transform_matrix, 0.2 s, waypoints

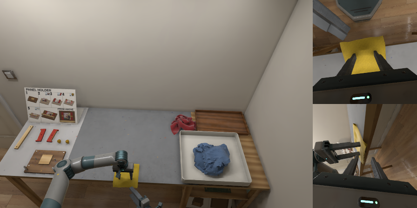R 452 -59 10, 71 65 -28, -37 0 -93, 50. L 547 -2 16, 0 0 -100, -1 100 0, 70. Base. Camera -75 -227 1349, 71 3 -70, 5 -100 2
right matrix: 0.602 -0.373 0.706 0.452 -0.760 0.001 0.650 -0.059 -0.243 -0.928 -0.283 0.010; gripper: 0.050
left matrix: -1.000 -0.012 0.002 0.547 -0.012 1.000 0.002 -0.002 -0.002 0.002 -1.000 0.016; gripper: 0.070
base: 0.000 0.000 0.000

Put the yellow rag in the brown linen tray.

right matrix: 0.602 -0.375 0.705 0.462 -0.763 -0.008 0.647 -0.044 -0.237 -0.927 -0.291 0.003
left matrix: -1.000 -0.011 -0.001 0.546 -0.011 1.000 0.003 -0.002 0.001 0.003 -1.000 0.014
